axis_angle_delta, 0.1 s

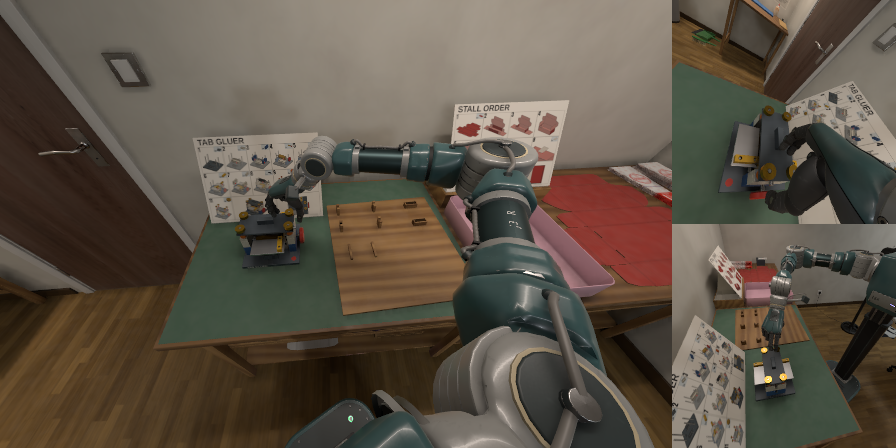R 583 -151 171, 0 1 -100, 77 64 1, 60, tips 15 9 124, 23 84 125, 6 84 125, -10 40 66, -21 39 60. Base. Head -30 47. Camera 123 -45 621, 59 -34 -73, -50 -86 0

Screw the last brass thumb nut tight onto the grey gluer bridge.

position: -1.1 -0.1 4.1; rotation: -0.38 0.92 0.00 0.2; gripper: 6.1; thumb: 0.0 0.0 0.0; index: 0.1 0.0 0.0; middle: 0.0 0.0 0.0; ring: 0.0 0.0 0.0; little: 0.0 0.0 0.0
base: 0.0 0.0 0.0
